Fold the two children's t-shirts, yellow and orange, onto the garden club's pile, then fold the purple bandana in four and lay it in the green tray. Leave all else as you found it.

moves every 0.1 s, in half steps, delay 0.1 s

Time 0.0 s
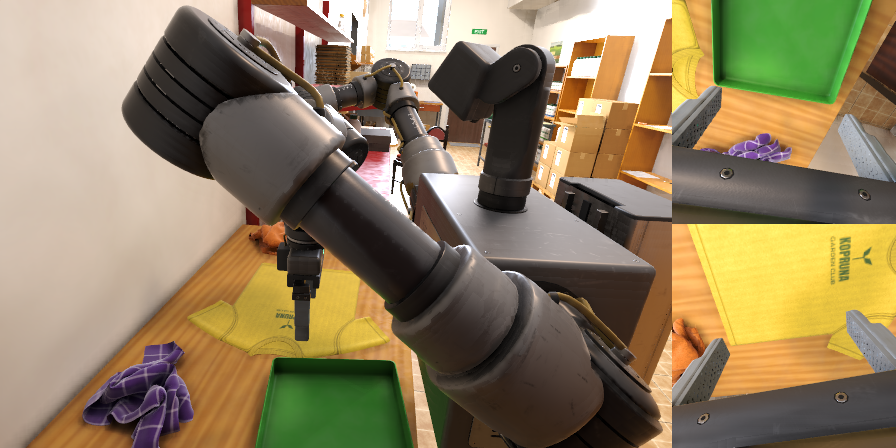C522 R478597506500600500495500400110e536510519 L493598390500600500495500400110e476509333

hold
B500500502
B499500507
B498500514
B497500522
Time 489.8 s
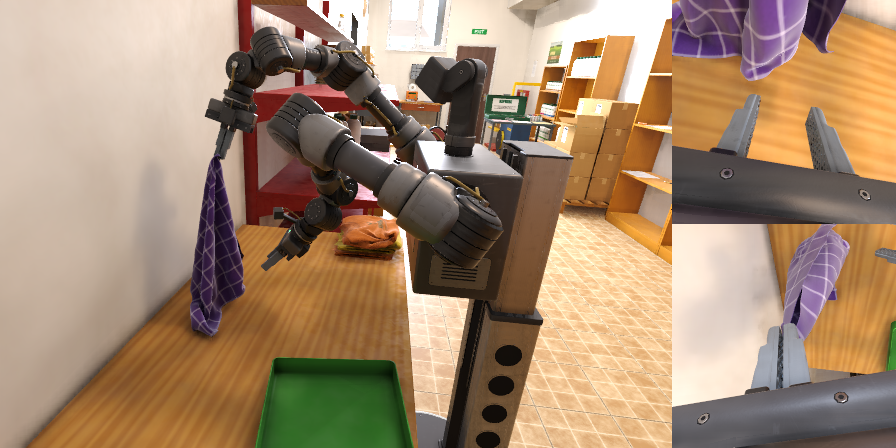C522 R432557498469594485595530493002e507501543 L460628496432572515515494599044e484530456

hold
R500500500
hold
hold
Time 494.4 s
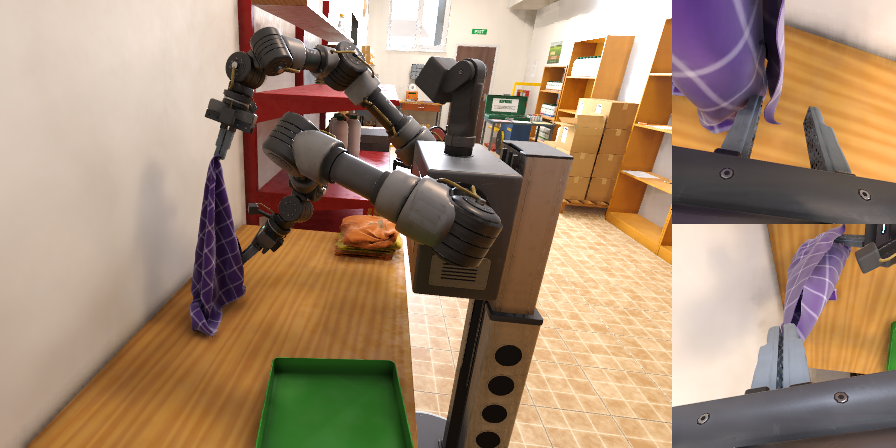C522 R432558498469594485595530493002e507501543 L441630505431572504506500600040e481540458

L490504501e491516493
L496504501
L498502500
hold
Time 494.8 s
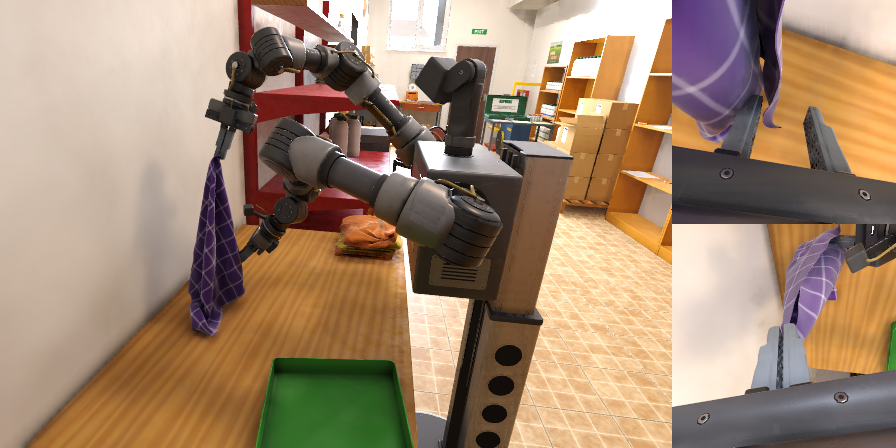C522 R432558498469594485595530493002e507501543 L438632505431572504506500600040e479543456

hold
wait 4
L500498498500500500492
L497496496500500500484
L497496494
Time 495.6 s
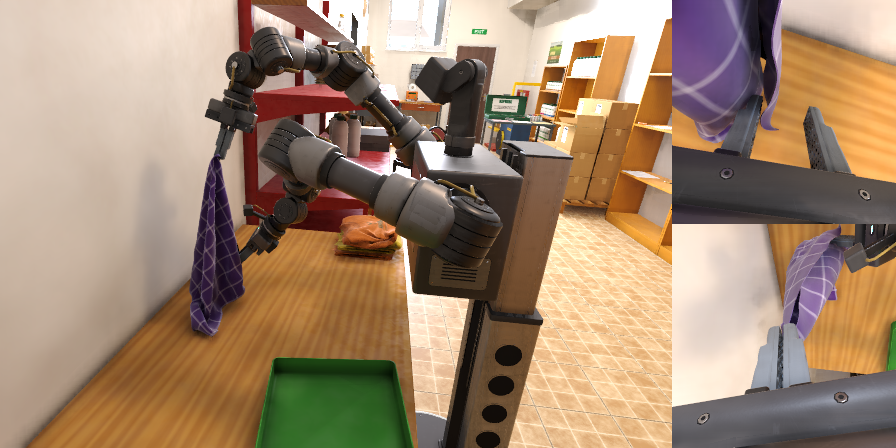C522 R432558498469594485595530493002e507501543 L438631505431572504506500600040e479543456

L497498492500500500487
L497500492
L497500494500498500493
L497500496
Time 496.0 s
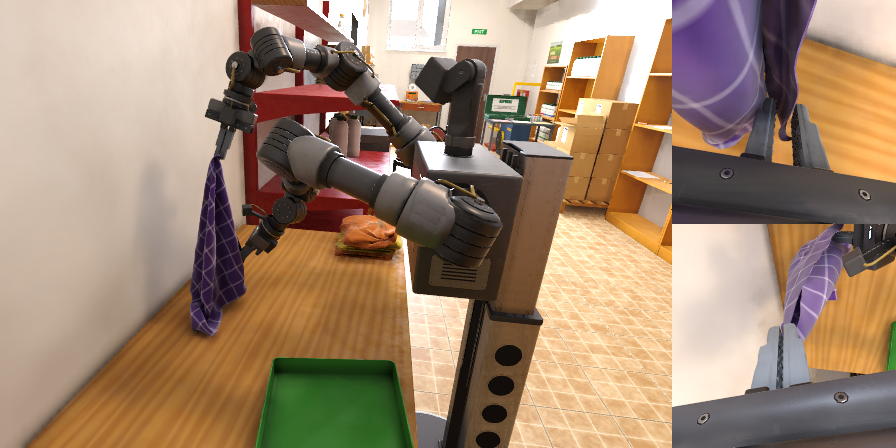C522 R432558498469594485595530493002e507501543 L437631504431572504506500600016e479542455

L497500496500500500495
L497500494
L497500492
hold
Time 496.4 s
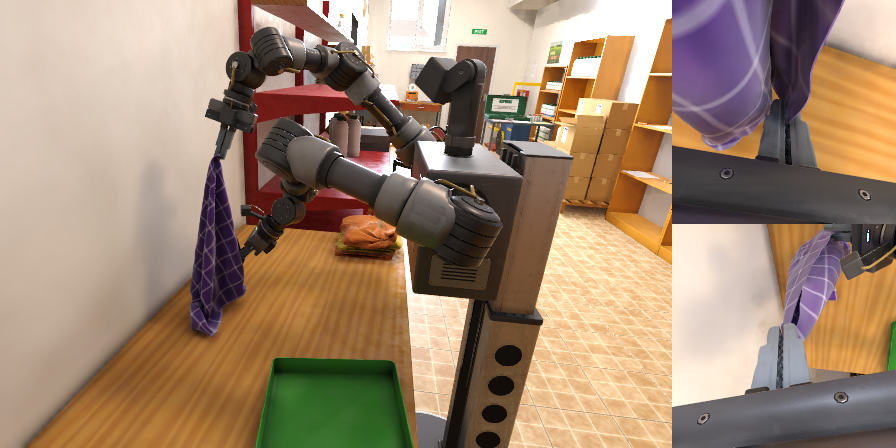C522 R432558498469594485595530493002e507501543 L437631503431572504506500600002e478542454

hold
hold
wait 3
R498500500500506500500 L502498502
R496502503498510498500 L508498501499500496500
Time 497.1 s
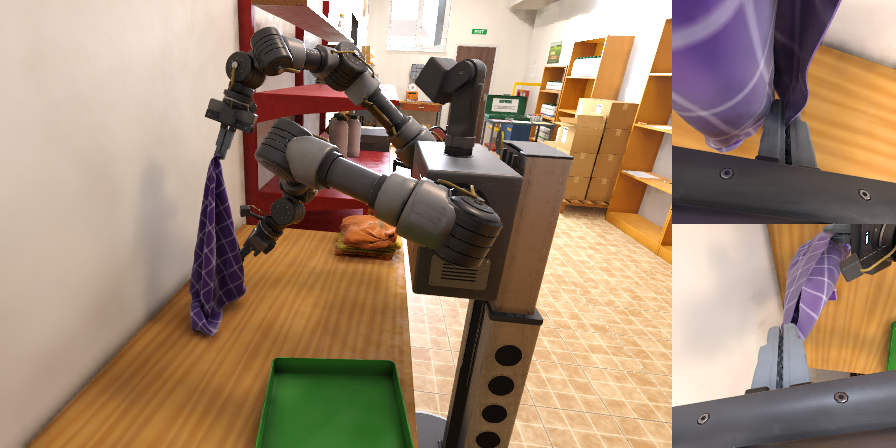C522 R432558498469594485595530493002e507501543 L436631503431572504506500600002e478542454

R495502505495518497500 L514496502501500492500
R493502507495524495500 L520494501501502490500
R491502507495530493500 L525490503500502488500
R491504507493532493500 L529488502500502486500
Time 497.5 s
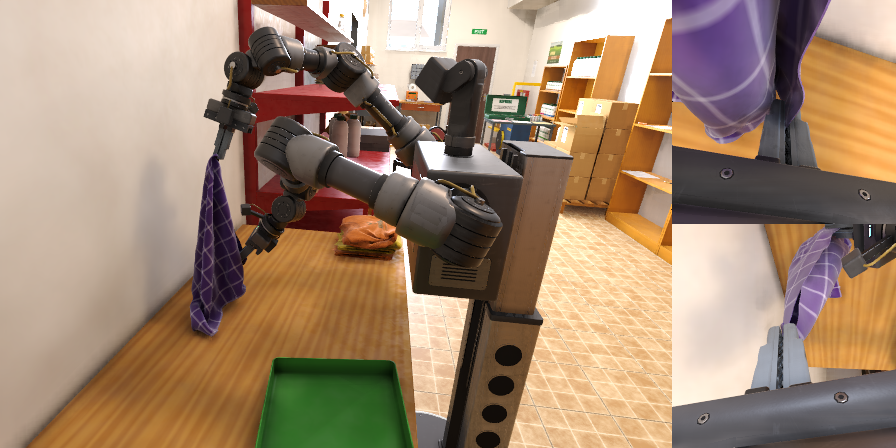C522 R431558499469594486594528482002e506502542 L439630503434575505506499600002e478541453

R491502511493534493500 L531484502500502486500
R492502513493536493500 L535484501500504484500
R494502513493534493500e496504484 L536482501500504484500
R494502513493534493500e500500488 L538480499499504482500
